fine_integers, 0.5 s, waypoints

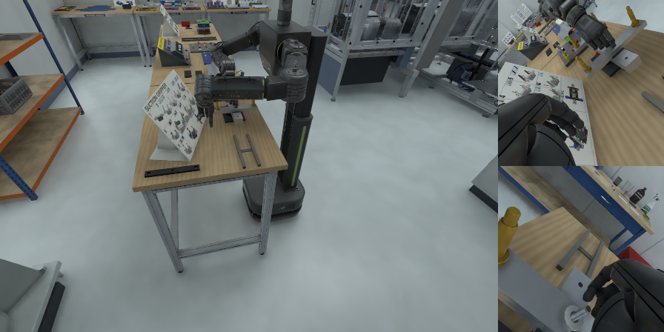R 309 69 986, -3 2 -100, 0 100 2, 22, tips 13 15 90, 14 63 92, 5 37 61, -8 34 53, -18 32 48. L 468 357 1091, 0 0 -100, 1 100 0, 64, tips 12 -1 105, 17 -77 105, 4 -77 105, -11 -78 102, -23 -79 90. Base. Camera 523 1197 1595, -19 -71 -67, -97 24 2
30903,6878,98618,-70,-31162,-387,2234,1347,1516,9047,1372,6332,9157,524,3688,6122,-798,3363,5289,-1754,3232,4794,46846,35666,109133,145,31381,17,6407,1250,-55,10457,1711,-7749,10521,390,-7695,10546,-1092,-7766,10198,-2327,-7915,9019,0,0,0

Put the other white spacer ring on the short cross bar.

30926,6926,100366,-70,-31188,-248,2235,1340,1511,9045,1369,6339,9152,524,3674,6254,-796,3350,5510,-1802,3249,5013,46845,35649,109142,145,31387,32,6410,1255,-62,10459,1708,-7766,10520,393,-7711,10547,-1089,-7782,10197,-2348,-7854,9077,-5,4,2
